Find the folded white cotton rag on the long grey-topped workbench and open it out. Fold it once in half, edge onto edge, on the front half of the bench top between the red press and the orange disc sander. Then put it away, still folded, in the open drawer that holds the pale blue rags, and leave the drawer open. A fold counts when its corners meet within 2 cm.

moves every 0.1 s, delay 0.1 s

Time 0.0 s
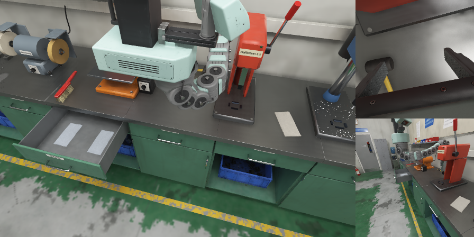C548 R561700562500600500473500404110e554633509

hold
B500497500
B500490500
B500480500
B500470501
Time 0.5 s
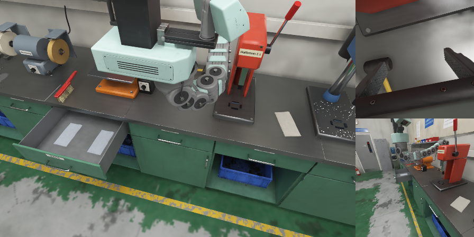C548 R560700558500600500473500404110e553633505

B501461501
B501454501
B500447500
B500442500
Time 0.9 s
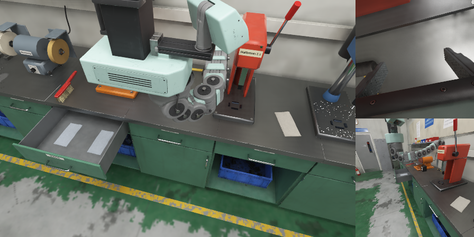C548 R555700542500600500473500404110e549633492

B501438501
B501435501
B501434501
B501434501
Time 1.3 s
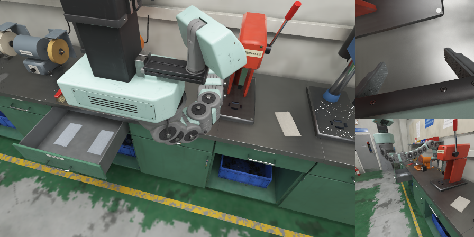C548 R548700515500600500473500404110e542633465

B501436501
B500440501
B500445501
B500451501
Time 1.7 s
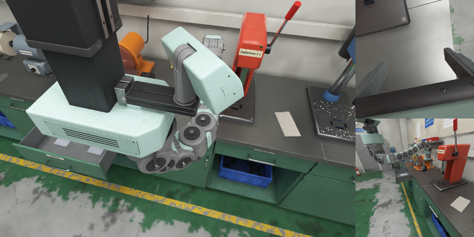C548 R540700488500600500473500404110e534633438

B501458501
B501466500
B500475500
B500485500
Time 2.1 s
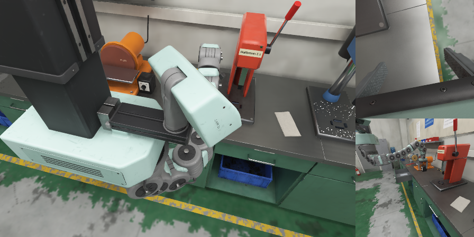C548 R535700470500600500474500404110e528633417

B500494500
hold
hold
hold
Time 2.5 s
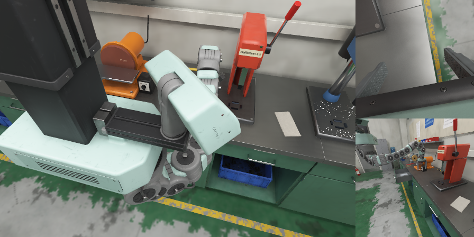C548 R535700468500600500474500404110e528633415

hold
hold
R507502498
R522506494500499500500
R544512487500497500500
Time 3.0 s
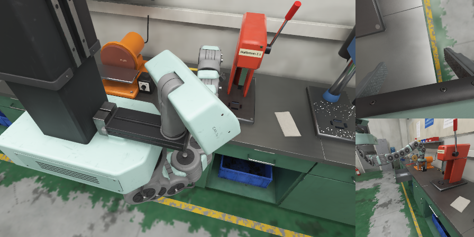C548 R538701468500600500474500403110e530634414

R565518477501496500500
R583524465501495500500
R593529452501493500500
R597533439501493500500
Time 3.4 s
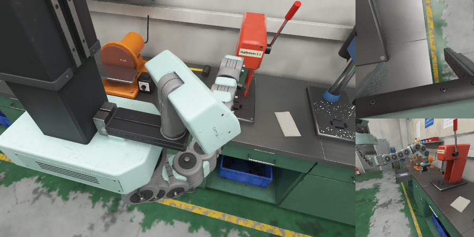C548 R571711453499600500482500402110e549637403

R596535427501493499500
R588536419500492499500
R575534418500492499500
R560531423500493499500
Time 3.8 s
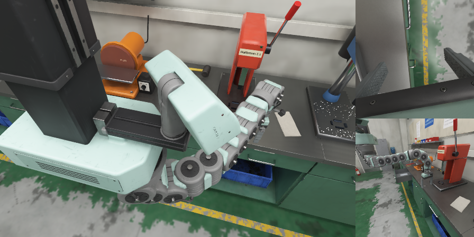C548 R608726421499600501493501400110e570645382

R544525434499495499500
R529517453499496498500
R516509475
R506503490500499499500
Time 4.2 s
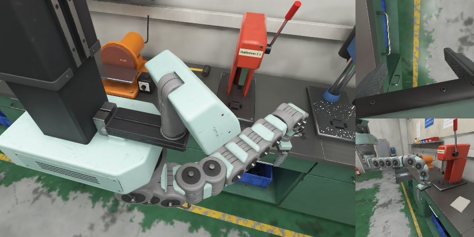C548 R621734400500600500499500400110e578649368

hold
hold
hold
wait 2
B502504500
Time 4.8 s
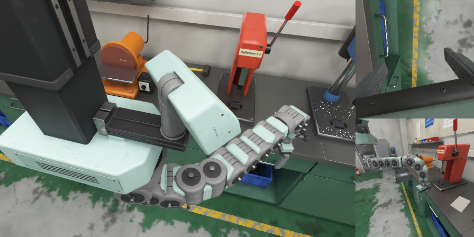C548 R622734399500600500500500400110e578649368

B506511500
B511521500
B516531499
B521539499
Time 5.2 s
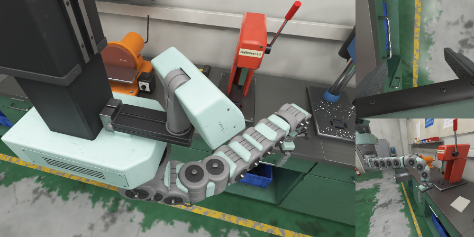C548 R625734403500600500499500400110e582649372

B524546499
B527551499
R500500501 B529554499
B530556499
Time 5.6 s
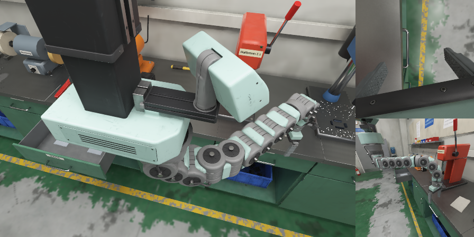C548 R641734419500600500499500400110e597649388

B529556499
B528554499
B526551499
B524545499
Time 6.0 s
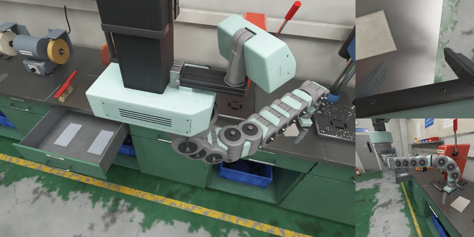C548 R661734439500600500499500400110e617649408

B521538499
B516530499
B511522499
B506512500
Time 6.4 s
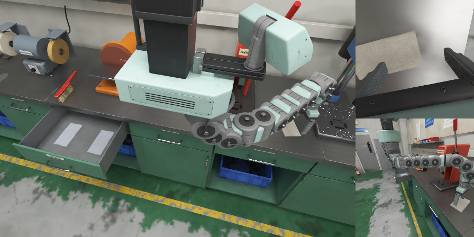C548 R675734453500600500499500400110e631649422

hold
hold
hold
hold
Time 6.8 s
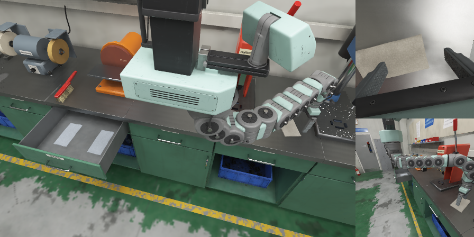C548 R677734455500600500499500400110e633649424

hold
hold
R498505500500500500460
R496511501500500500460
R495514501500499500460
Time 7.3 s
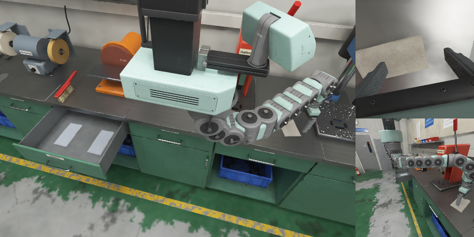C548 R677734456500600500499500400110e633649424

R495513501
R496513501500500500460
R496514501500500500460
R496514501500499500460
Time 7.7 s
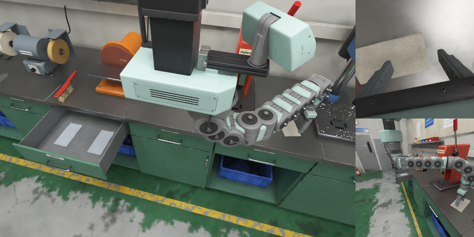C548 R675741456500600500499500400078e632653425

R496514500500499500461
R498513500
R499513501
R499513501
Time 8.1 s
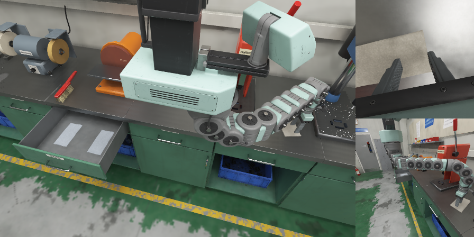C548 R673746456500600500500500400047e632655425

R497513501
R498513500
R500512500
R501507500
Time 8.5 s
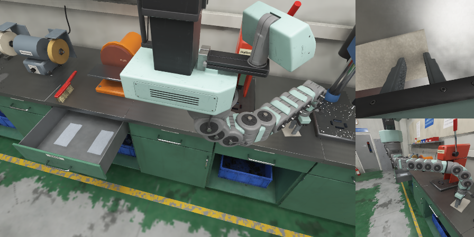C548 R673752457500600500500500400035e631659425

hold
hold
hold
hold
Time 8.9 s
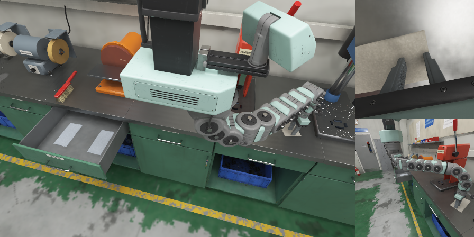C548 R673754457500600500500500400035e631660426

R500501500
R500502500
R500503500
hold
R500503501
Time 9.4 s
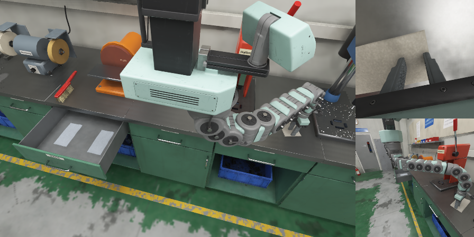C548 R673754457500600500500500400035e631661426

R500503501500500500493
hold
R498502502500500500490
hold
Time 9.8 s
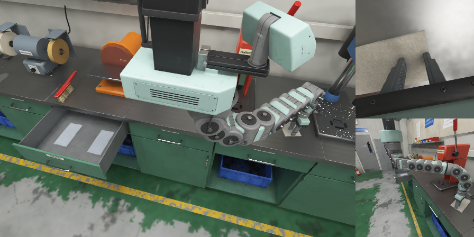C548 R673754457500600499500499400034e631661426

R499503503501500501490
R499503503501500501490
R498503503500500500490
R498503502500500500493
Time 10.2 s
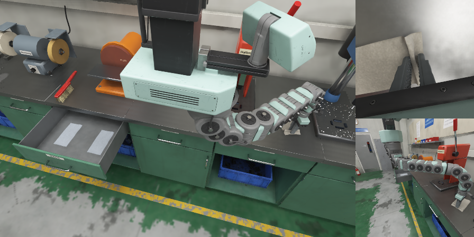C548 R673754458500600500500500400011e631662427

R498503502500500501495
R498504502
hold
hold
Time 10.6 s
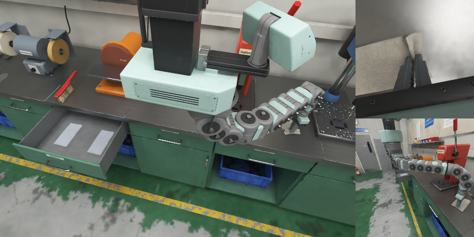C548 R674754459500600500500500400007e631663428

R497504500
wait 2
R497503499
R497499499e500496499
R497491499e500489499
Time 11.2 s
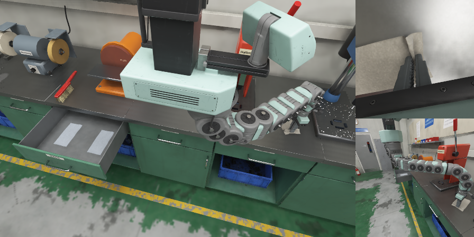C548 R673754459500600500500500400007e631663428

R498481500e499481500
R500477500e499478500
R500478500e500479500
R499484500e500483501
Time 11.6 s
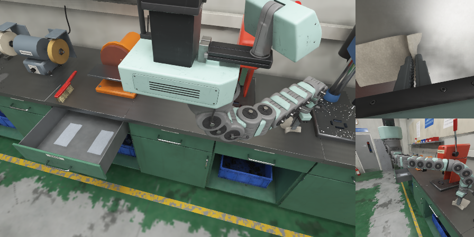C548 R673746459500600500500500400007e631656428

R499491500e499489501
Re498498500
hold
hold
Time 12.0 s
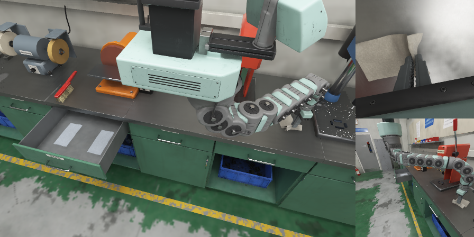C548 R672743459499600500500500400007e631651428

hold
hold
hold
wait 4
R500498500e500495501
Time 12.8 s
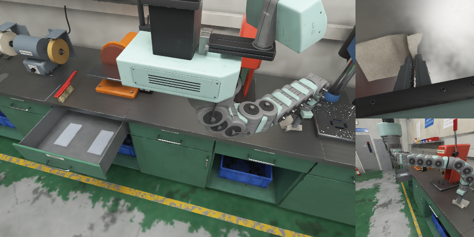C548 R673743459500600500500500400007e631651428

R500493500e499493500
R500488500e500488500
R500485499e500484500
R501480500e500480500
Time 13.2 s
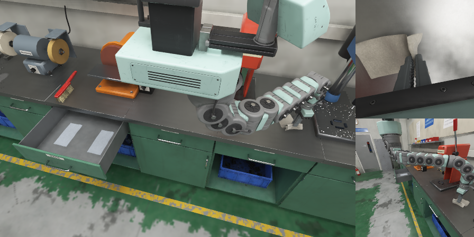C548 R673738459500600500500500400007e631646428

R500477500e499478500
R499475500e500476499
R500478500e499478500
R500480500e499478501
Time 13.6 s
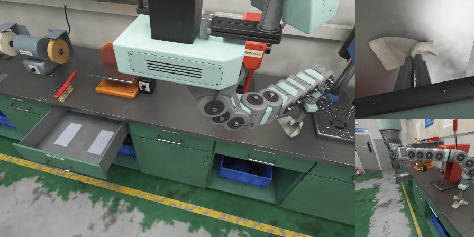C548 R673728459500600500500500400007e631636428

R500483500e500484500
R500485500e498487500
R500484500e500485500
R500487500e499486500
